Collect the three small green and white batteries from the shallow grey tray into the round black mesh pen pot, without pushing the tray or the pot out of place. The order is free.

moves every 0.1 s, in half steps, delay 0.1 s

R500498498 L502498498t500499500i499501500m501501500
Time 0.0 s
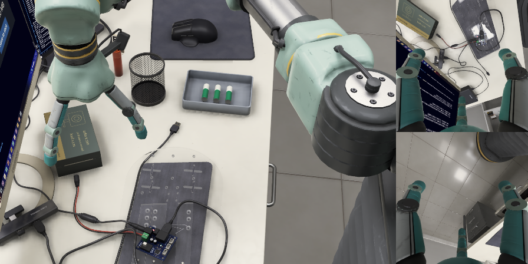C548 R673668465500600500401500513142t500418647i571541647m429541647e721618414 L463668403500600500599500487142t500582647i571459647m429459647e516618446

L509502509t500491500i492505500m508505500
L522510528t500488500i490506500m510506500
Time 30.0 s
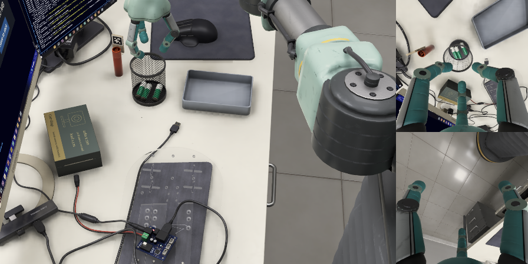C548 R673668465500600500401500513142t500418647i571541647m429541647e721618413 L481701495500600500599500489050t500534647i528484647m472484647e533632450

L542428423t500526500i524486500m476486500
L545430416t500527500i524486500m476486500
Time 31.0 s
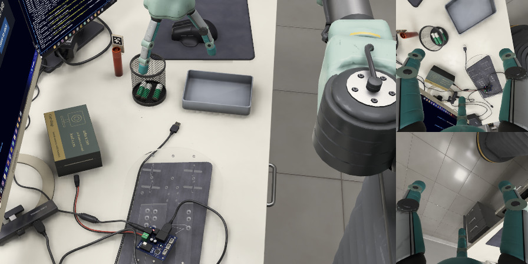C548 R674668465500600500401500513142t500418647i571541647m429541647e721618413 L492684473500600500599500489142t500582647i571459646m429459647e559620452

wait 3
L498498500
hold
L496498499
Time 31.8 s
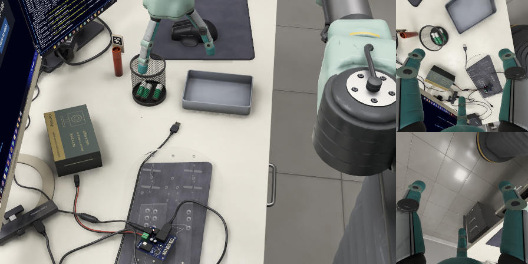C548 R674668465500600500401500513142t500418647i571541647m429541647e721618413 L492684473500600500599500489142t500582647i571459646m429459647e559620452

hold
hold
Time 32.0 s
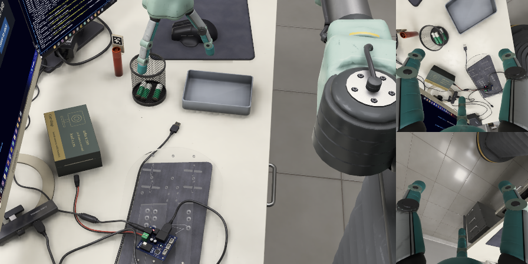C548 R674668465500600500401500513142t500418647i571541647m429541647e721618413 L492684473500600500599500489142t500582647i571459646m429459647e558620452

hold
hold
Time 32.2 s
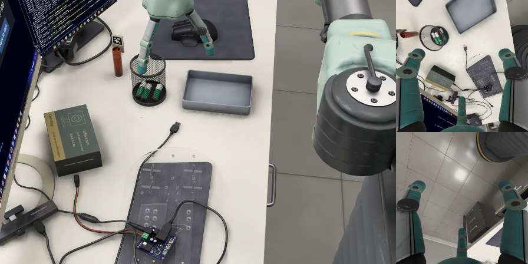C548 R674668465500600500401500513142t500418647i571541647m429541647e721618413 L492684473500600500599500489142t500582647i571459646m429459647e558620452

hold
hold
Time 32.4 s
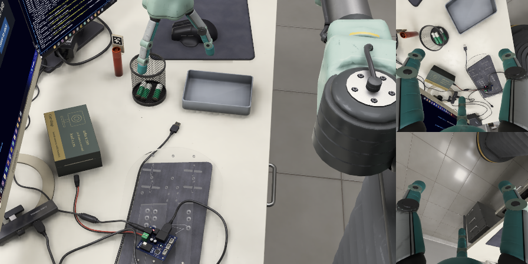C548 R674668465500600500401500513142t500418647i571541647m429541647e721618413 L492684473500600500599500489142t500582647i571459646m429459647e558620452

hold
hold
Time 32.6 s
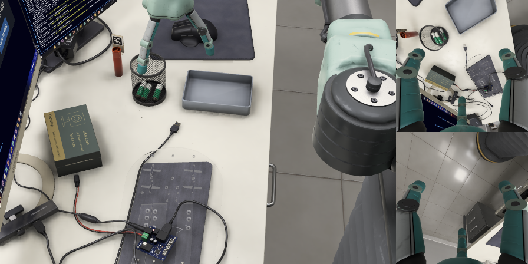C548 R674668465500600500401500513142t500418647i571541647m429541647e721618413 L492684473500600500599500489142t500582647i571459646m429459647e558620452

done
